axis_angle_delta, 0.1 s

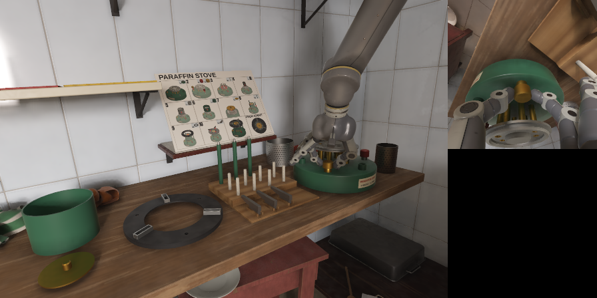R 612 70 99, 36 -14 -92, 57 82 10, 25, tips 0 -25 175, 30 106 172, 0 24 178, -30 100 175. Base. Camera -77 487 355, 96 -12 -25, -14 -99 -6

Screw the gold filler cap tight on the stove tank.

position: -0.1 0.1 0.0; rotation: 0.00 0.00 -1.00 8.0; gripper: 1.0; thumb: 0.0 1.4 -0.5; index: 0.0 0.0 0.0; middle: 0.0 -2.0 -0.7; ring: 0.0 0.0 0.0
base: 0.0 0.0 0.0
